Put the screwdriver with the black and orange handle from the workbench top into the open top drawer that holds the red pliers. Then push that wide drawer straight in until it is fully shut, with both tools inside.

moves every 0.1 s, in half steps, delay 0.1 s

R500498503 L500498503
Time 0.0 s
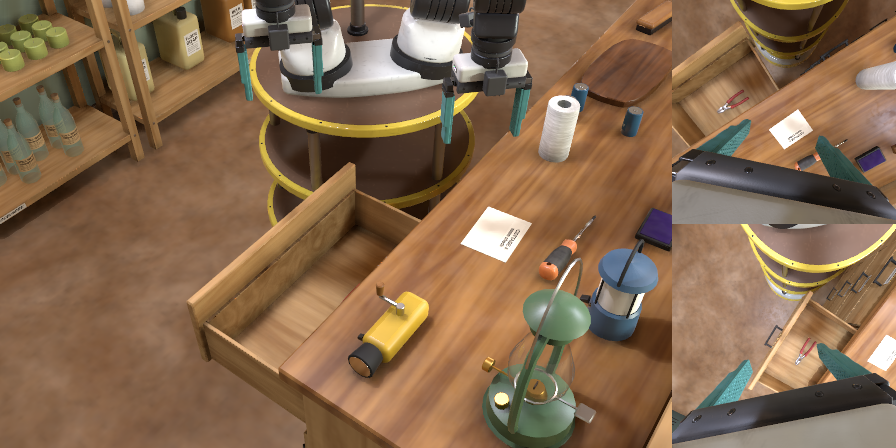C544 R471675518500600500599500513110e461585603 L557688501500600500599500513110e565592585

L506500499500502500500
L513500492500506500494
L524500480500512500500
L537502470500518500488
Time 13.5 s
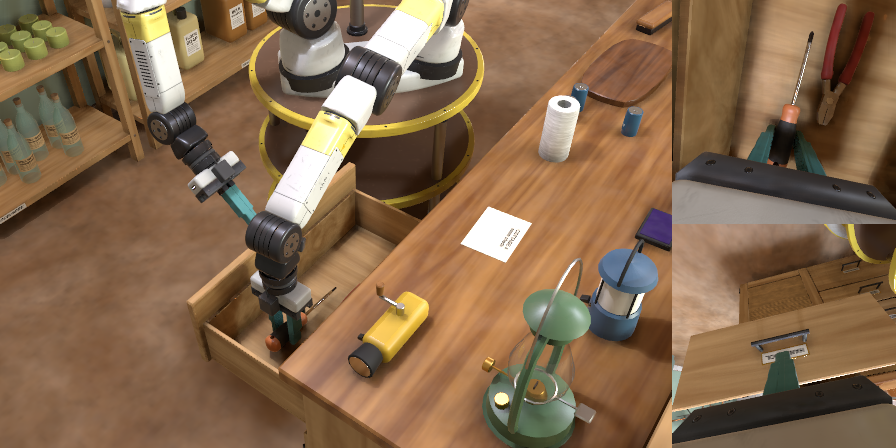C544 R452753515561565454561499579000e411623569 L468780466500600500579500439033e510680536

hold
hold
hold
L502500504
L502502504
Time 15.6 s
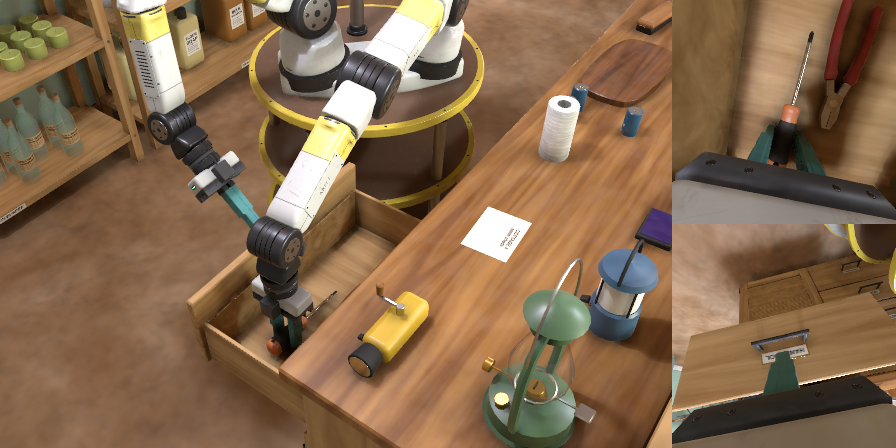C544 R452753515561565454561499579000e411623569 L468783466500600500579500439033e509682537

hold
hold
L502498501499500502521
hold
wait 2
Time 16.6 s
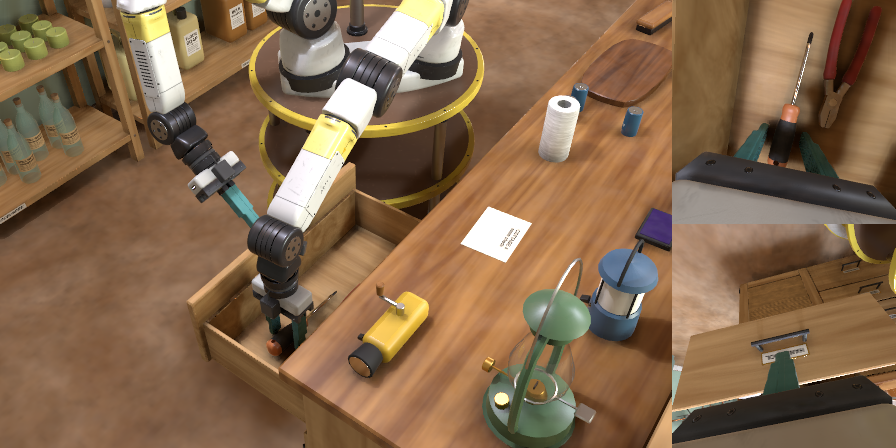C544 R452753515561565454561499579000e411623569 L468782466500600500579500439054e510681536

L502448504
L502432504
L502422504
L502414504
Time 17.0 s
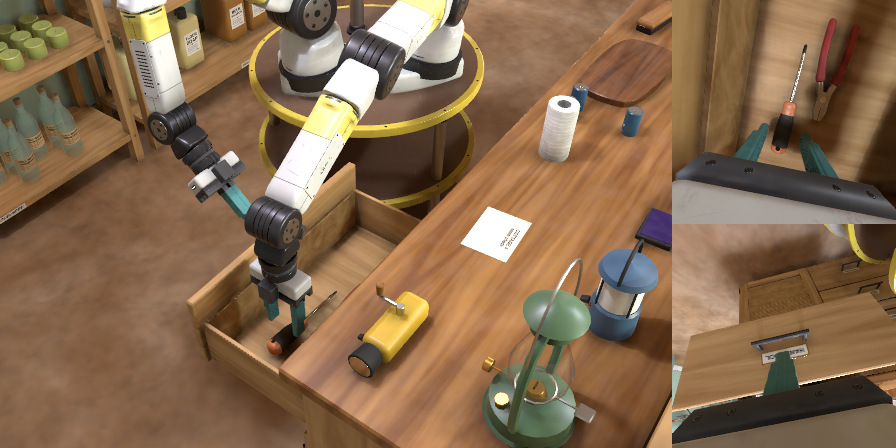C544 R452753515561565454561499579000e411623569 L468770466500600500579500439054e511671536

L502408504
L505404504
L506404505
L508404506
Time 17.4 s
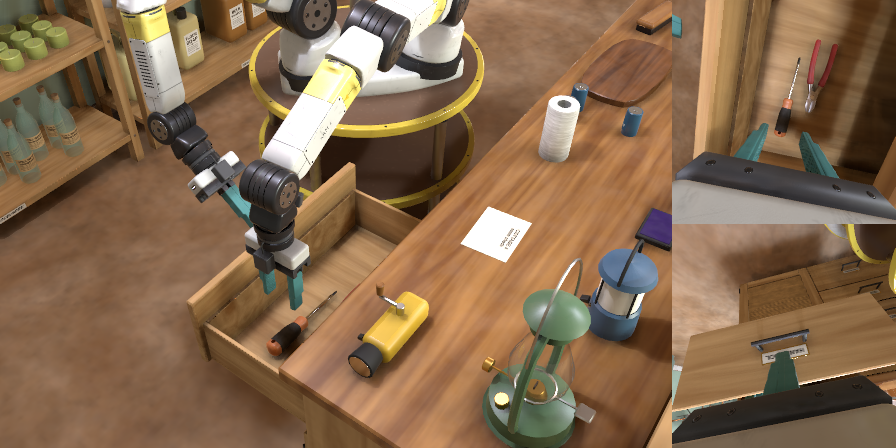C544 R452753515561565454561499579000e411623569 L468750466500600500579500439054e513657538

L510404507
L513406509
L518408513
L524410518
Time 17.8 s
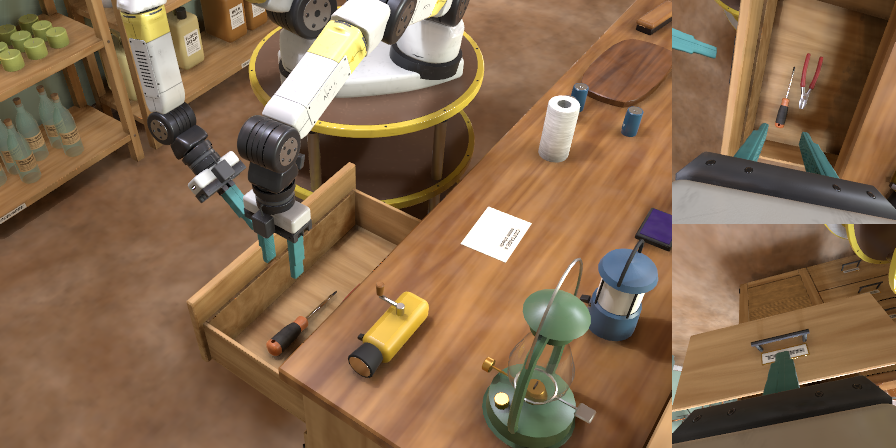C544 R452753515561565454561499579000e411623569 L470729467500600500579500439054e515645541

L532414523
L543422533
L552428538
L560440543
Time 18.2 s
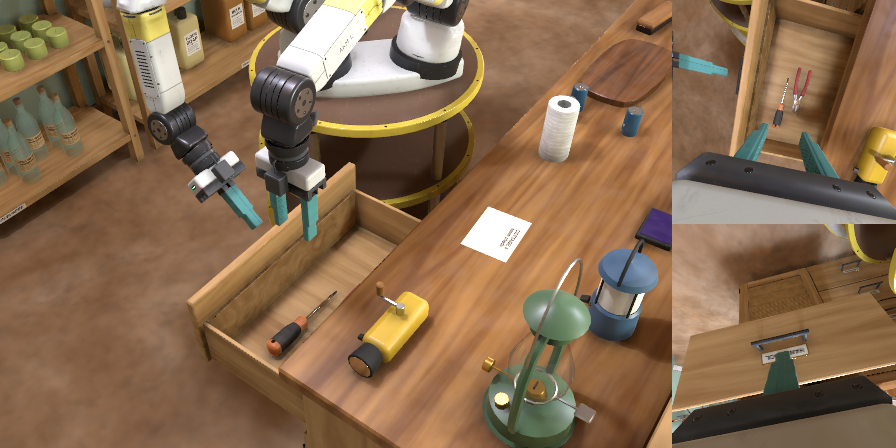C544 R452753515561565454561499579000e411623569 L478711473499600499579500439054e522630547

L565454547501500498500
L568462549
L573466553
L578474556
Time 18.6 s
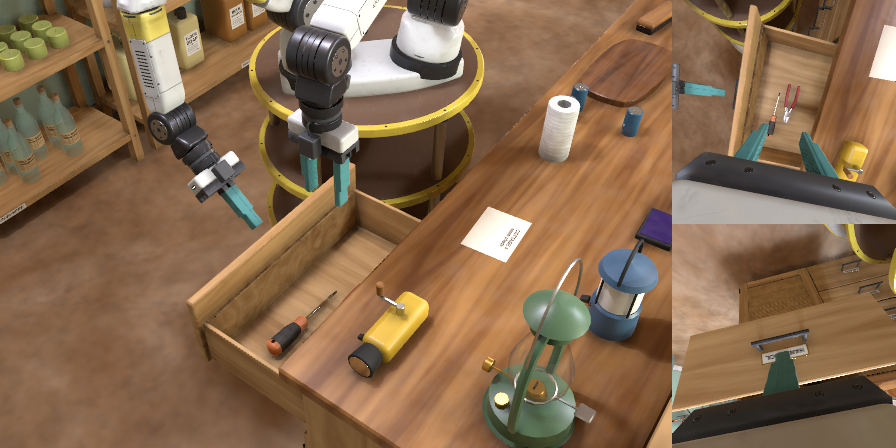C544 R452753515561565454561499579000e411623569 L492702483500600499579500439054e533614556

L579482558
L579490558
L577494558
L570494553
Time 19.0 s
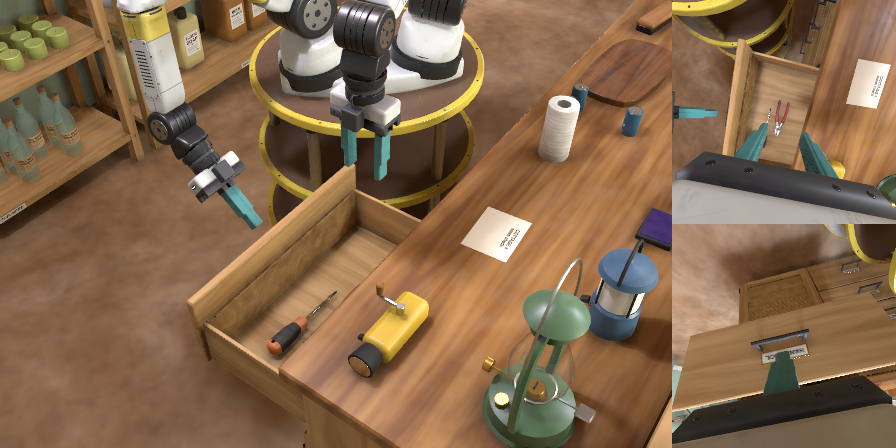C544 R452753515561565454561499579000e411623569 L511698496500600499579500439054e548599571

L564492549
L554494542
L546496536
L532496523
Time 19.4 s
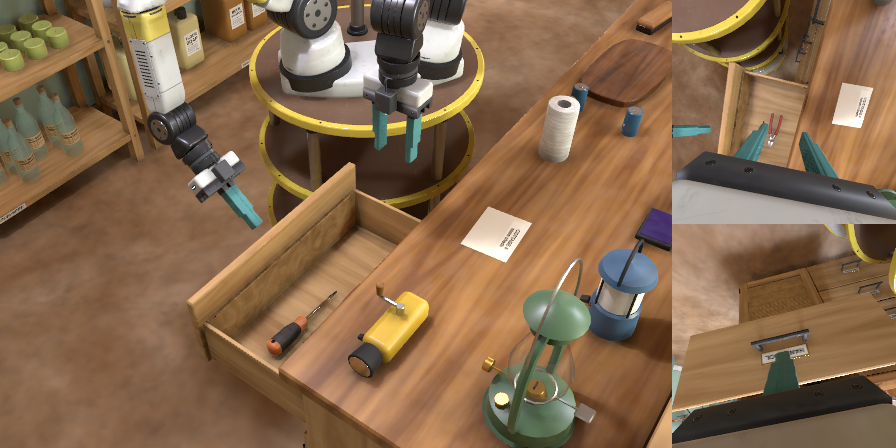C544 R452753515561565454561499579000e411623569 L522697504500600500579500439054e553595578

L519498514
L509498509
hold
hold
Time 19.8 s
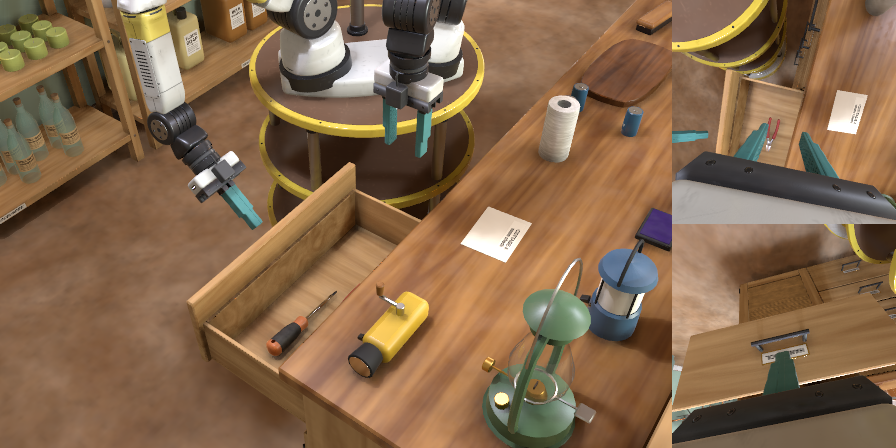C544 R452753515561565454561499579000e411623569 L526697507500600500579500439054e556593582

hold
hold
L502500501
hold
L502500501
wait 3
R506498499
R512500494
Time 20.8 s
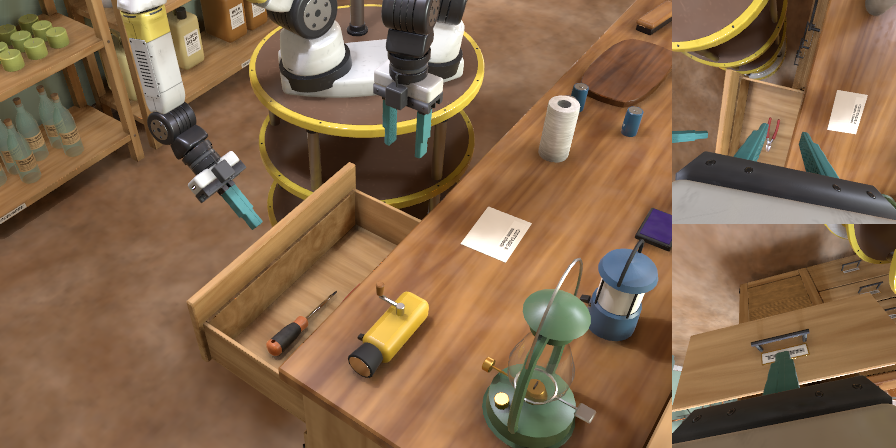C544 R452753515561565454561499579000e411623568 L525697506500600500579500439054e556593581

R518500489
R522498484
R525498483
R526496484e498506496
